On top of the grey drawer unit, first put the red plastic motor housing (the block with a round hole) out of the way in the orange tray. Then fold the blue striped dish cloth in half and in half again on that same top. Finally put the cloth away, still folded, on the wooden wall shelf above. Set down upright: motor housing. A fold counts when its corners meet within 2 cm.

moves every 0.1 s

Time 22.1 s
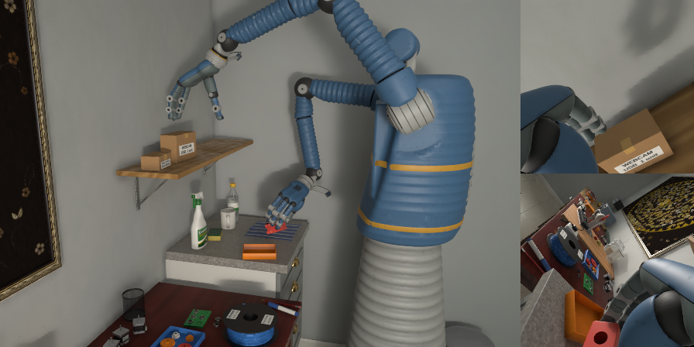C512 R525668728451587495460473412052t527536698i537614700m507614700r478609694e559510767 L441536674499600499596501472154t526517696i537333698m507332700r478331694e564435614

R491494492490510491500
R491494491490509491500
R492494491490509491500
R491493491490509491500
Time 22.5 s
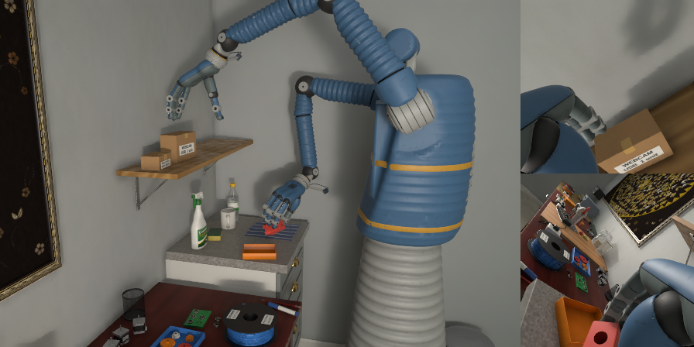C512 R522667725461591490447469421052t527536698i537614700m507614700r478609694e561508770 L441536674499600499596501472154t526517696i537333698m507332700r478331694e564435614

R491493490490509491500
R490493491490509491500
R490494490490510491500
R489495490490510491500
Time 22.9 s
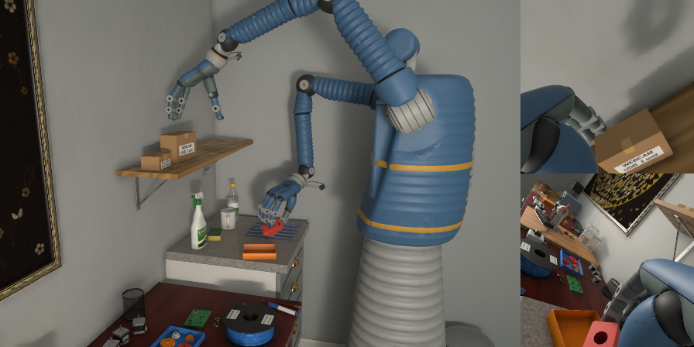C512 R519665722470594483435467431052t527536698i537614700m507614700r478609694e562507772 L441536674499600499596501472154t526517696i537333698m507332700r478331694e564435614

R489496490491510491500
R489496490490509492500
R490497490490509492500
R490497489490509492500
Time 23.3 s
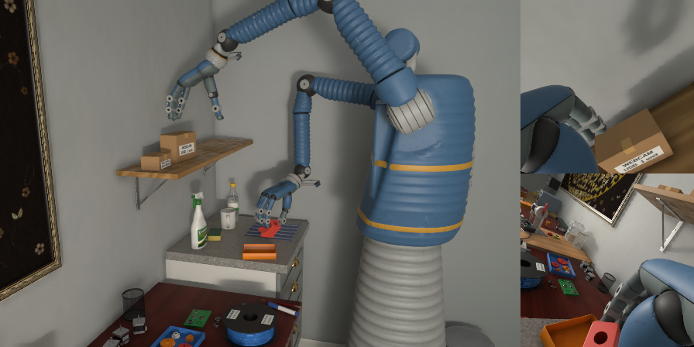C512 R515665718478594475424468443052t527536698i537614700m507614700r478609694e563507774 L441536674499600499596501472154t526517696i537333698m507332700r478331694e564435614

R490496489490510491500
R490496489490510491500
R489496489490510491500
R490497489491510491500
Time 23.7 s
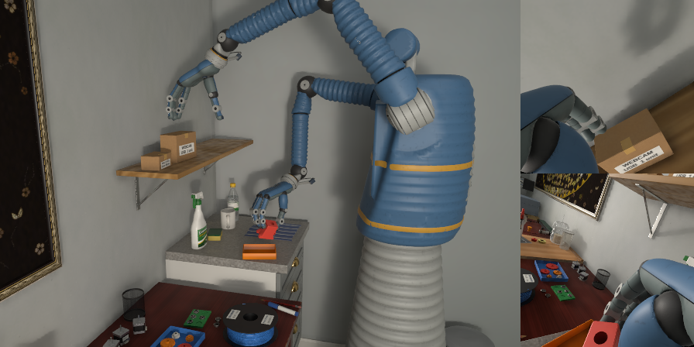C512 R512664714486593466415471456052t527536698i537614700m507614700r478609694e564509776 L441536674499600499596501472154t526517696i537333698m507332700r478331694e564435614

R490498488491509491500
R490498488491510492500
R490499488490510492500
R491499488490510491500
